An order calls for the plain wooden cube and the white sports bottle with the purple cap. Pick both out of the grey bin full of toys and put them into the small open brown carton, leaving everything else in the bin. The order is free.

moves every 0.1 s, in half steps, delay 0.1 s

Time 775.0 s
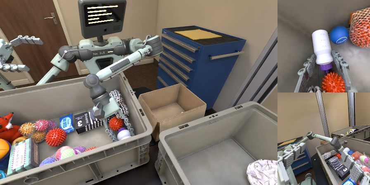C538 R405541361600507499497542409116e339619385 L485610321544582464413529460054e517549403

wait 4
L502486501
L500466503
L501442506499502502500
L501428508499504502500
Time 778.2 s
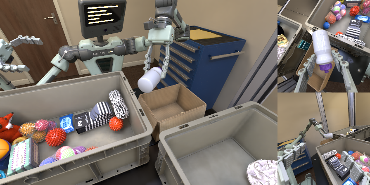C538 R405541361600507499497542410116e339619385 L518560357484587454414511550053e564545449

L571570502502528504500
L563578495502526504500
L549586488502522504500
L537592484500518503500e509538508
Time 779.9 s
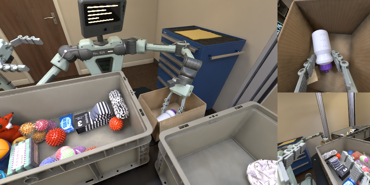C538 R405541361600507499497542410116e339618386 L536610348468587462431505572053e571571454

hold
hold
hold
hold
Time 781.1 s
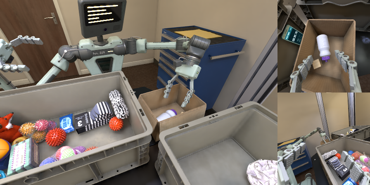C538 R405541361600507499497542409116e339618386 L541588354468587462431506572078e572565457

L513406516501500498532e489454494
L508426512e490468490
L506450508e494480492
L505476504
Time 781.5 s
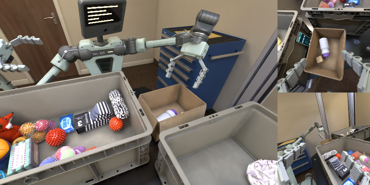C538 R405541361600507499497542410116e339618385 L543571357468587462431506572112e570557456

hold
hold
hold
hold
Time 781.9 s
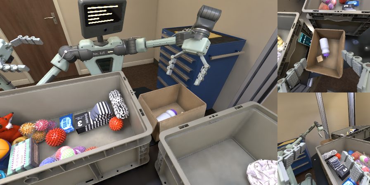C538 R405541361600507499497542410116e339619385 L543567358468587463431506572112e569555455

hold
hold
hold
hold
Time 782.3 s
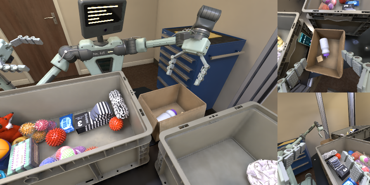C538 R405541361600507499497542410116e339619385 L543568358468587462431506572112e569555455

hold
hold
hold
hold
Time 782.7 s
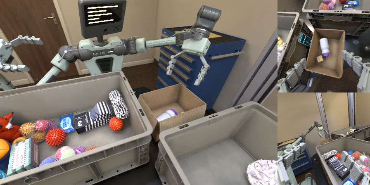C538 R405541361600507499497542410116e339619385 L543568358468587462431506572112e569555455

done
